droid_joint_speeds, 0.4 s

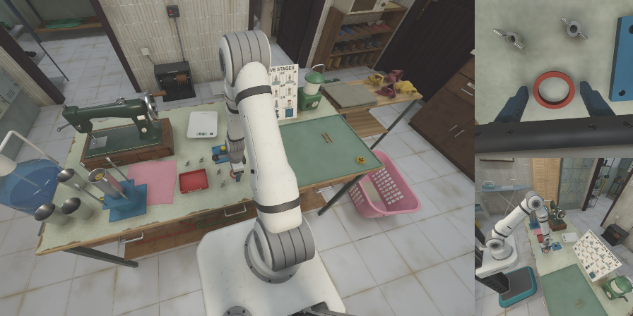R joints 1 46 128 0 7 -89, 453 -5 16, 0 0 -100, 100 -4 0, 75. Torso joints 580. Base. Camera -7 129 801, 56 -17 -81, -30 -96 0

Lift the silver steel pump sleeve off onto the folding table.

[-0.08, -0.22, 0.06, -0.01, 0.16, 0.09, 0.32, 0.000, 0.000, 0.000, 0.000]
